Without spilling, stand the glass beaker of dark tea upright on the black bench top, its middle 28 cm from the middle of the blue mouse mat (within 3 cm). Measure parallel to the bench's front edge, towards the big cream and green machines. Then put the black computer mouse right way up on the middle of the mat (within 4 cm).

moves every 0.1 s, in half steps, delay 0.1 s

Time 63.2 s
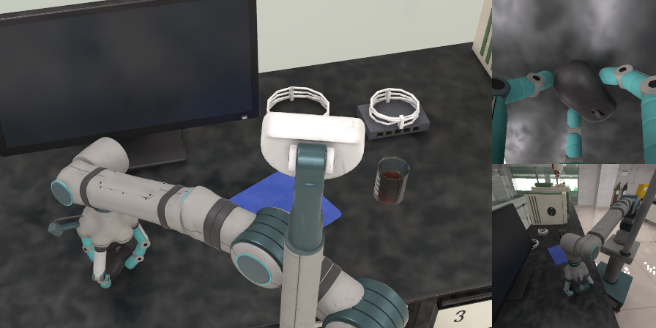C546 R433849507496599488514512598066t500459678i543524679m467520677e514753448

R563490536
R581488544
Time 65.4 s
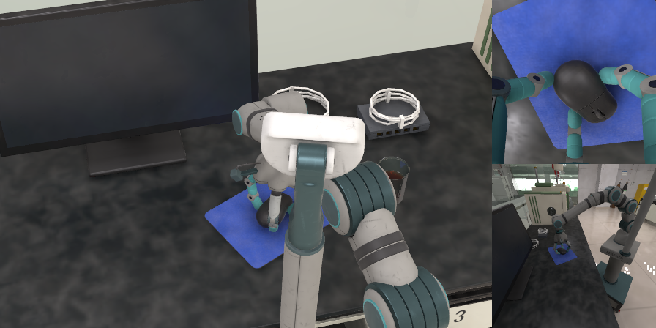C546 R519858552496599488514512598066t500459678i543524679m467521677e547746466

Rt500502499i496496499m501501500
Rt500499500i501501500m499501500
Rt500497500i503502500m497502500
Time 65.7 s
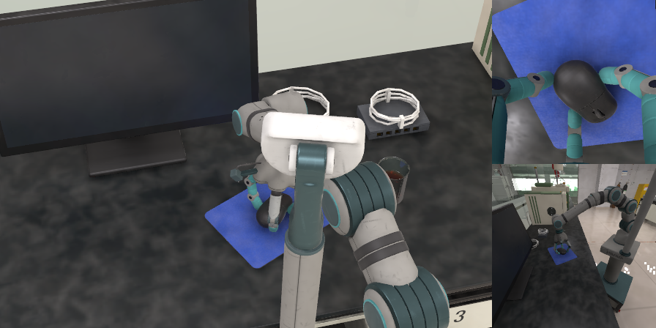C546 R519858552496599488514512598067t500459678i543524679m467520677e547746466

Rt500495500i504502500m495503500
Rt500480500i514508499m482510501
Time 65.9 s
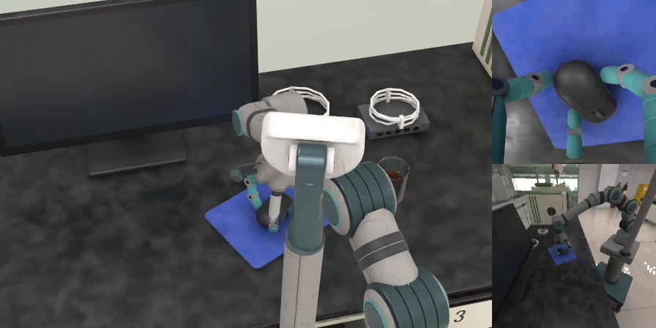C546 R519858552496599488514512598070t500458678i545525679m466521677e547746466

Rt500479501i513508500m481510502
Rt500485501i507505500
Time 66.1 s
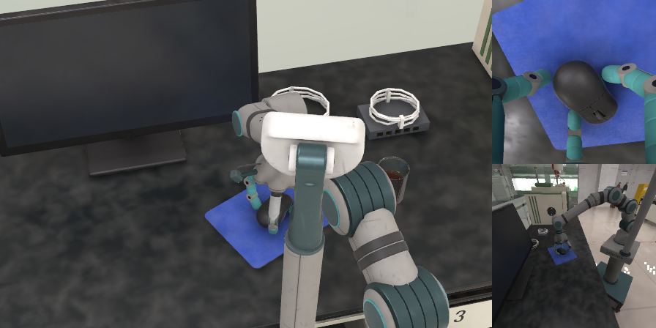C546 R519858552496599488514512598080t500452678i549527679m461524677e547746466

Rt500495500
Rm495502501
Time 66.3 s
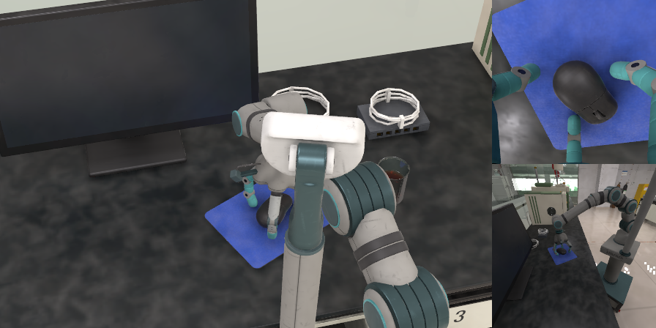C546 R519858552496599488514512598105t500437679i557532679m449530678e547746466

R500500498m495502501
Rm495502500
Ri499500500
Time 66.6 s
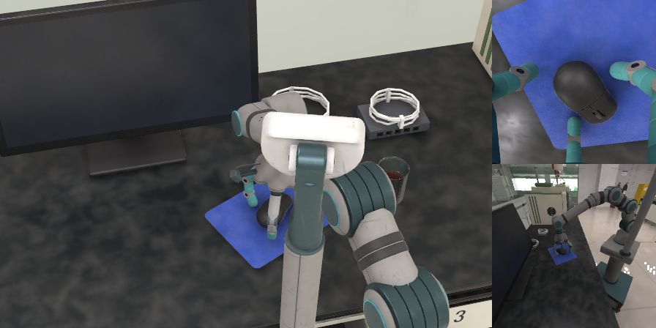C546 R519858552496599488514512598107t500437679i556532679m446531679e547746466

Rm496502500
hold
R500498500t500494500i505503500m492505500
R500488500t500482500i515509500m479512499
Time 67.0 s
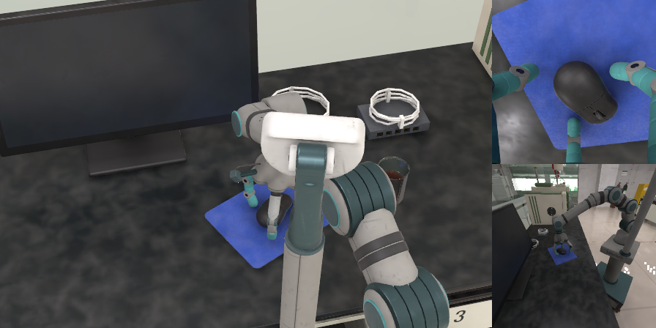C546 R519858552496599488514512598108t500437679i556532679m444532679e547746466

R500474500t500473500i523513500m469518497
R500452500t500479500m481511499
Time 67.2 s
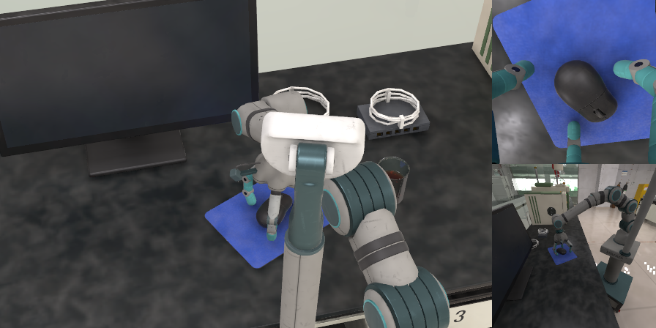C546 R519856552496599488514512598131t500426679i564537679m432539679e547745466

R502434498m494504500
R502418494504502498500m503498501
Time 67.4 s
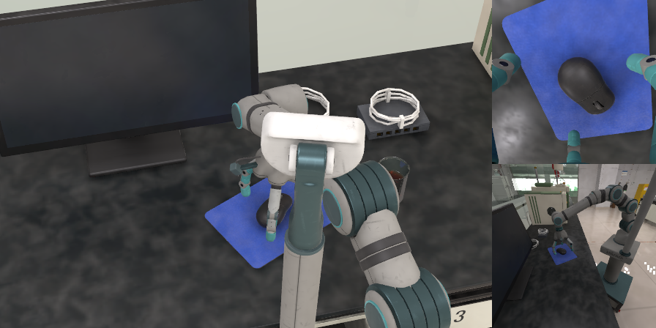C546 R519850552496599489514512598163t500411679i577544679m417548677e548744464

R504410486506502498500
R509410472506500496500
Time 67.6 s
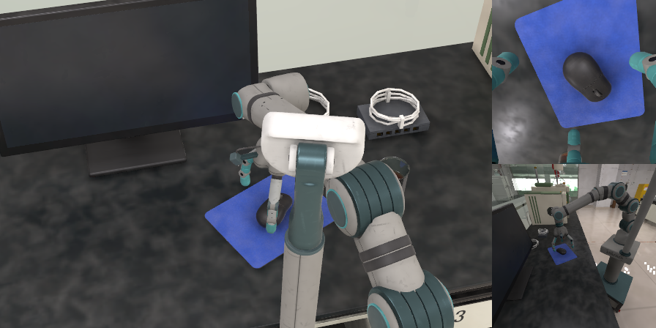C546 R519841551496600491515510598162t500410679i578545679m420546678e549740461

R513416460506500496500
R511426460508500496500
